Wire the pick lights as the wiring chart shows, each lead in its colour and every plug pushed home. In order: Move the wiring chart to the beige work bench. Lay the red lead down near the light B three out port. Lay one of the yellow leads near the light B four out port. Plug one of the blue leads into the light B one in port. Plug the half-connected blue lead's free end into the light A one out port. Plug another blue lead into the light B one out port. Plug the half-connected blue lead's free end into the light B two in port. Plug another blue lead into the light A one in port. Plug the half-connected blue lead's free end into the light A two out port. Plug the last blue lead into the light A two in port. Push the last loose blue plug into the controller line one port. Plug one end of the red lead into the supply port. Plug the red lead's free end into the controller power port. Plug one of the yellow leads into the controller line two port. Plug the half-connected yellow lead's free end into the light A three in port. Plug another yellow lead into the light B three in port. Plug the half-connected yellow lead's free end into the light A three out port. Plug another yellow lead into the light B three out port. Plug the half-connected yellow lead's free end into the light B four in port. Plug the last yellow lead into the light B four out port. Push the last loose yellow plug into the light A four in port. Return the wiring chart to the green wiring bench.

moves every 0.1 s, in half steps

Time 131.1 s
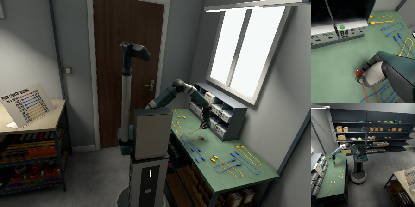C525 R628704583468583546564555447003t518534624i516559626m507545562e555601549

R540560543501496499500t501520493i504480492
R535556530t501522491i504478490
R532552524501498499500
R529542522
R525532520501498499500i499478490
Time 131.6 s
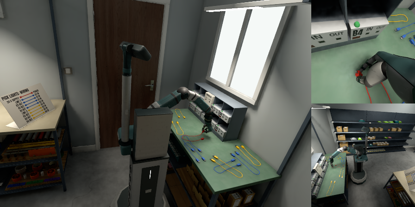C525 R639721594466583545566555449002t515535624i522558626m507545563e565616555

R522522518
R523518516t506521492
R519514515t505516495i502485495m500500499
R513510512500498500500t504514496i502488496
R507504507t502512497i501490497
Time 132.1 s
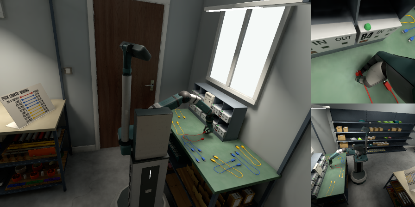C525 R644726598465583544567555450003t517534624i516559626m507545562e569624557

Rt500507498i501493498
Rt500503499i501497499
Rt500499500i500501500
R500500500t500497500i500503500
Rt499495500i499504500
